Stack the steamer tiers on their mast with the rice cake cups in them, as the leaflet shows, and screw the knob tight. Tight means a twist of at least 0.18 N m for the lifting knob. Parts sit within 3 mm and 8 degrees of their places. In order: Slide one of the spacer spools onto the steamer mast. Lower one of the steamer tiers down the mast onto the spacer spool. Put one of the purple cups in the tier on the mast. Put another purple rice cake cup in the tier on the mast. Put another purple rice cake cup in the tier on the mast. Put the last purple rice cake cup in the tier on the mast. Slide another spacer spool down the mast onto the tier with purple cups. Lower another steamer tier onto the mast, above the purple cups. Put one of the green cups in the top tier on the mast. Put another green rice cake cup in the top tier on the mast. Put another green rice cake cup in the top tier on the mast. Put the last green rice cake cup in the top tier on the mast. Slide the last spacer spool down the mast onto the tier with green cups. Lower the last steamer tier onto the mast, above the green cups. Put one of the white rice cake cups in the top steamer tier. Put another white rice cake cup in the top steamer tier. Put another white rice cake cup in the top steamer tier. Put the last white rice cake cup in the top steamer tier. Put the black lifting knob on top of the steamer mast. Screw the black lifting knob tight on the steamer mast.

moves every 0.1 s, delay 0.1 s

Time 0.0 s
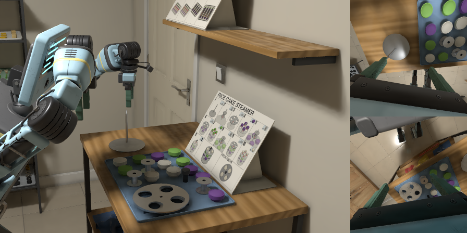C519 R428613570500600501498499600110e423595502 L455631666500600500503500400110e403612708

hold
R500498500 L500498500
R499493500e500495501 L499493500e498492500
R499487500e499488501 L499486500e497485499
R499481500500500499500e497481500 L499480500500500499500e497480499
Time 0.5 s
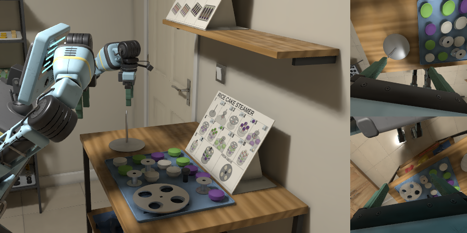C519 R428610570500600501498499600110e423593502 L455628666500600500503500400110e402609708

R499477500e495478501 L500477500e498478498
R499473500e494476502 L500473500e499477496
R499476500e495478501 L499476500e499478497
R500478500e496479500 L500478500e498479498
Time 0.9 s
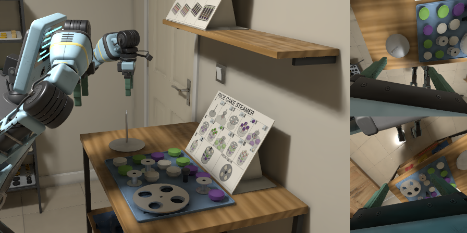C519 R427599570501600501498499600110e420583502 L454617666501600500503500400110e401599707

R500478500e495477500 L500478500e498478498
R500477500e495477500 L500476500500500499500e498478498
R499477500500500499500e495478500 L499477500e498478498
R499480500e496480500 L499480500e497479498
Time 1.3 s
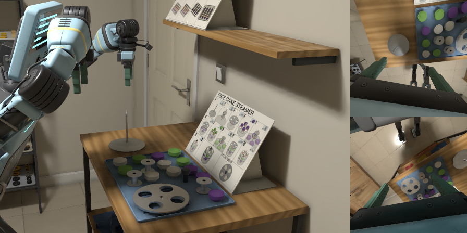C519 R427589570502600501498499600110e418573503 L454607666502600500503500400110e400589706

R499480500e496480500 L500480500e498480498
R500479500e496479500 L500479500e498479498
R500477500e494477500 L500477499e497477497
R500479500e494478500 L500478500e497478497
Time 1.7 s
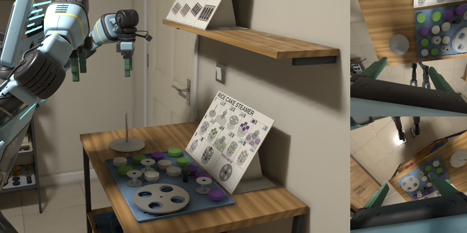C519 R427580570502600501498499600110e416563503 L454597666502600500503500400110e399580705

R500479500e494479501 L500479500e497478496
R500480500e494480501 L500481500e496479496
R502485500500500501500e494482500 L501487500e496480496
R503492500e495487499 L502493500500500501500e497484497
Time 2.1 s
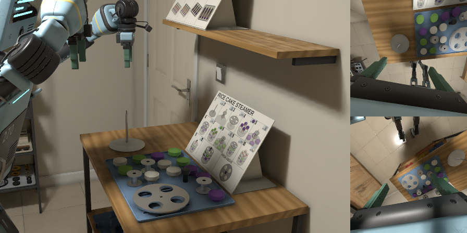C519 R427572570502600501498499600110e414556503 L454590666502600500503500400110e398573704

R504499500500500501500 L503501500
R504503500500500501500 L503505500500500501500
L501501500
hold
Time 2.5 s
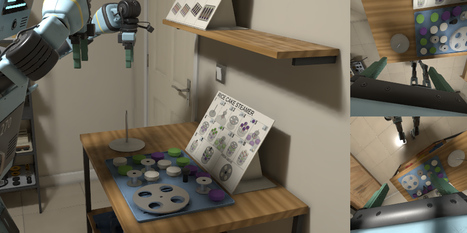C519 R429572570500600501498499600110e413554503 L456590666500600500503500400110e398570703

hold
L499498500500500500500
B500502502
B501506506
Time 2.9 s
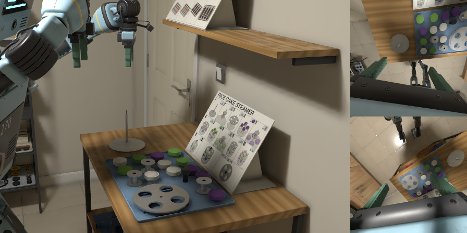C519 R428572570500600501498499600110e413554503 L455590666500600500503500400110e398569703

B501510511
B502515516
B502520521
B503524525
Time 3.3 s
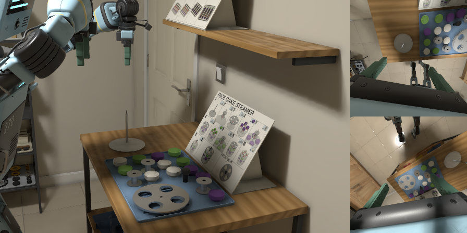C519 R429572580500600501493499600110e417554513 L452589677500600500508500400110e392569712

B503527529
B503530532
B503533535
B504535538
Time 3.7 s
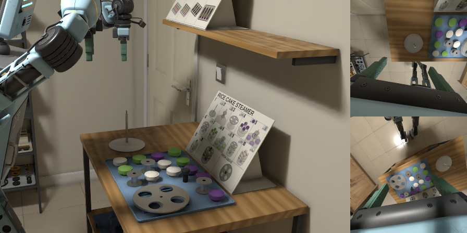C519 R430572599500600501485499599110e423554528 L445590697500600500516500401110e384569724

B504537539
B504537540
B503538540
B503537540
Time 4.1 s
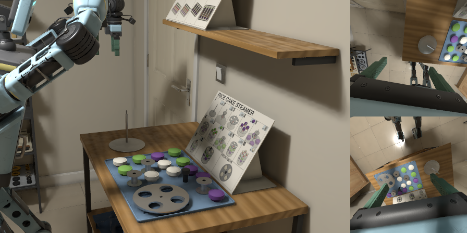C519 R428572629500600501472499596110e431554561 L429590729500600500529500404110e364569750

B503536539
B504534537
R500500499 B504532534
B503530531
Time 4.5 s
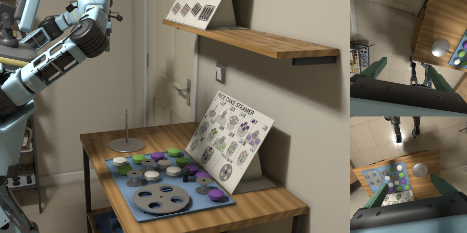C519 R423571652500600501462499593110e433553581 L415590751500600500539500408110e350569763

B503527529
B502523525
B502518520
B502514515
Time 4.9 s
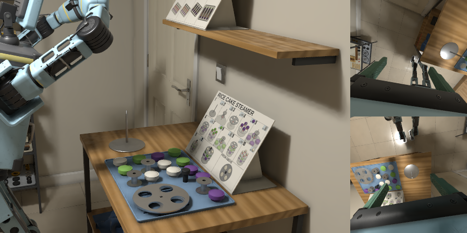C519 R418572670500600501455500589110e434553601 L401590768500600500546500411110e335569775

B501510510
B500505505
hold
hold
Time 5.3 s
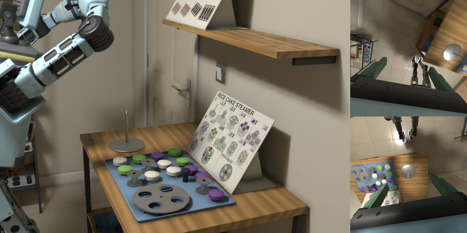C519 R416572675500600501452500588110e433554609 L397590773500600500548500412110e329569779

hold
hold
hold
hold
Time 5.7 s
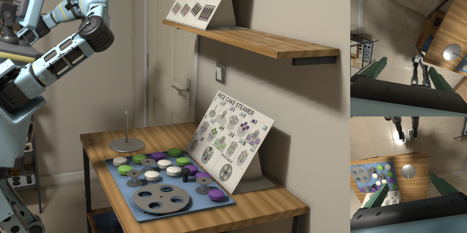C519 R417572675500600501453499588110e433553608 L397590773500600500548500412110e329569779

hold
hold
hold
R500500500
R503500497500503501500
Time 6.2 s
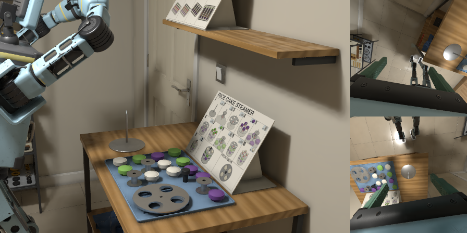C519 R416572675500600501452499588110e433553609 L397589773500600500548500412110e329569779

R506502494499507502461e499496490
R510510489499511502500e499494480
R513518486499514503500e499494473
R516525484498516504500e502500472
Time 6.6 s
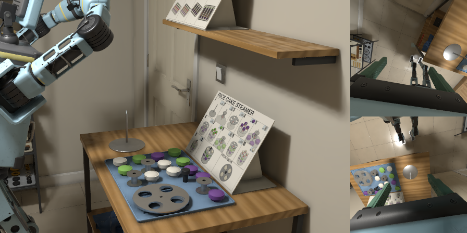C519 R420574671497600500464499593083e433552601 L397589773500600500548500412110e329569779

R517526483499517505500e506507474
R516527483499518505500
R516527483499518505500
R516526483500518504500
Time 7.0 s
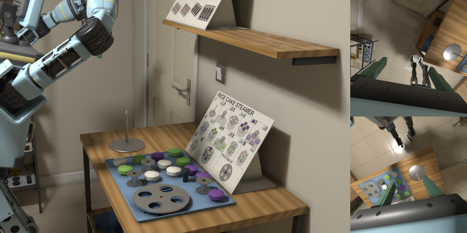C519 R427586664490599499489500599071e437557590 L397589773500600500548500412110e329569779

R516526483500518504500
R516526483500518505500
R515526484500518505500e503514476
R515526485501518504500
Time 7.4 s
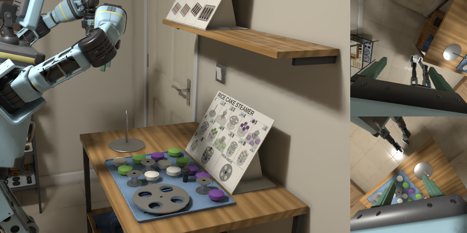C519 R433596658484599503513500599071e439563582 L397589773500600500548500412110e329569779

R516526485501518504500
R516526484502518505500
R516525485502518504500
R516526485502518504500
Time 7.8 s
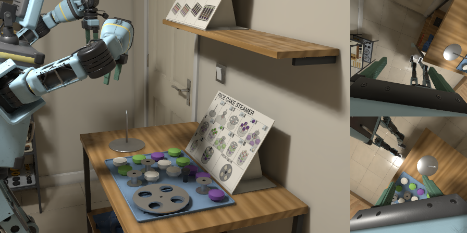C519 R440607651479597509539500592071e440570571 L397590773500600500548500412110e329569779

R516526485502518504500
R516526485503518504500
R516526486503518503500
R517526486503518503500
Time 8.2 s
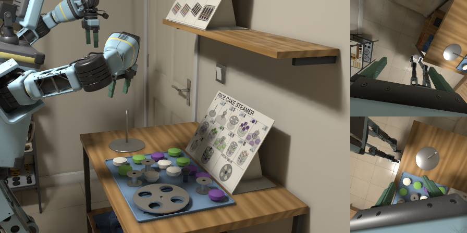C519 R447619645477595519563500578071e439578560 L397589773500600500548500412110e329569779

R517526486503518503500
R517527485504518503500
R517526485504518502500
R517526485504518502500
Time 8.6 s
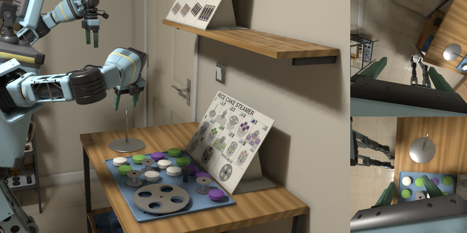C519 R454630638479593530581500558071e436586551 L397589773500600500548500412110e329569779

R518526486504518502500
R518527485504518502500
R519527485504518501500
R519528484505518501500
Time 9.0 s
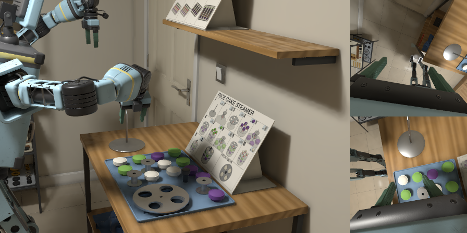C519 R462642632485590540594500534071e431593543 L397589773500600500548500412110e329569779

R519528484505518501500
R520528484505518500500
R520528484505518500500
R519529485504516500500
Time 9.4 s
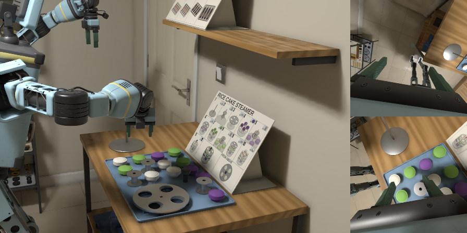C519 R471655624498586550600500504071e425599535 L397589773500600500548500412110e329569779

R517529486503514500500
R511525491502510499500
R505519495501505499500
R502510498501502500500
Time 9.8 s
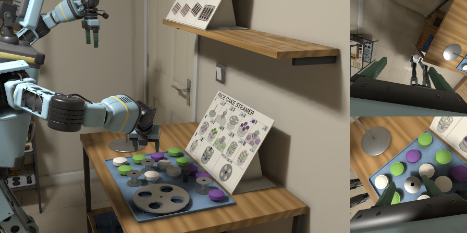C519 R477666619507584553599500487071e423601534 L397589773500600500548500412110e329569779

hold
R500500500
hold
hold
R501506500
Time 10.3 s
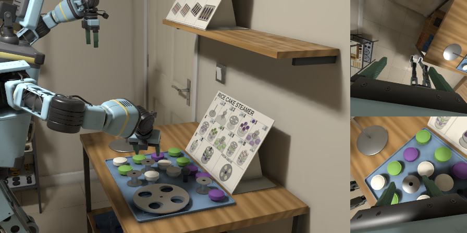C519 R478669619508584554599500485071e423602534 L397589773500600500548500412110e329569779

R501513500e504498504
R501518500
R502518501
R500518500
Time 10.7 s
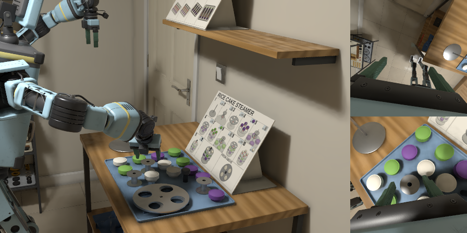C519 R478674619508584554599500485071e424602535 L397589773500600500548500412110e329569779

R500512500
R500506499
R500502500
hold
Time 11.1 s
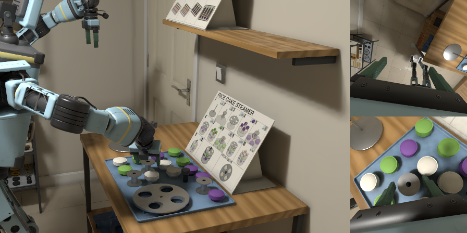C519 R478679619508584554599500485071e426603536 L397589773500600500548500412110e329569779

R500500500500500499479
hold
hold
hold
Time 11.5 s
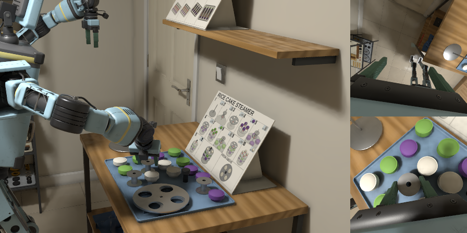C519 R478679619508584554599499485055e425603536 L397589773500600500548500412110e329569779

R500499500
R500492500
R500482500
R500474500
R500470501
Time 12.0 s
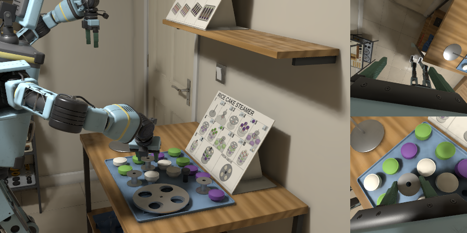C519 R478674619509584554599499485055e425602535 L397589773500600500548500412110e329569779

R500474501
R500482500
R500490500
hold
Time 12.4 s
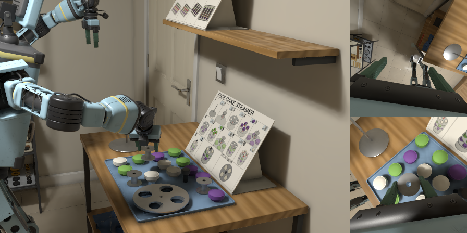C519 R478664619509584554599499485055e423601534 L397589773500600500548500412110e329569779

R500500500
hold
R500499501
R498493504
R496486510
R492482520
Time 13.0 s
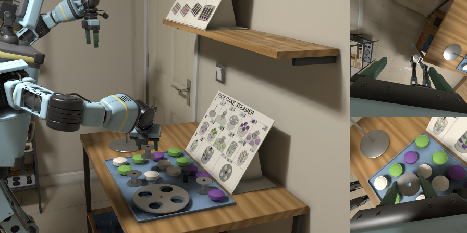C519 R478662620509584554599499485055e423600534 L397589773500600500548500412110e329569779

R488481530
R485480537499500501500e514490514
R484479542e518487520
R483479543500500500500e518487522
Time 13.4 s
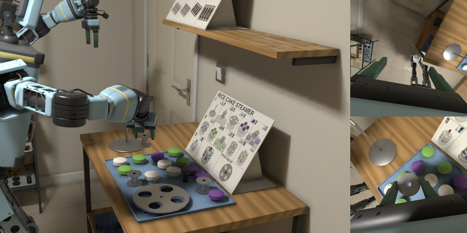C519 R472653634508584554599500485055e429596540 L397590773500600500548500412110e329569779

R483479543e518487524
R483480543e518486526
R483480543
R483479544
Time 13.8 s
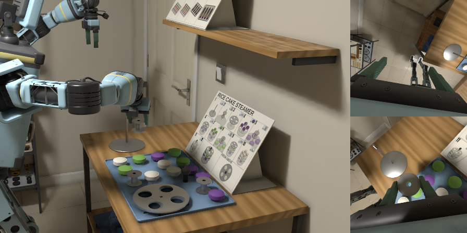C519 R465645653508584554599500485055e437590552 L397590773500600500548500412110e329569779

R482482543
R482482543
R483482543500500500500e512482539
R485485539e509482537
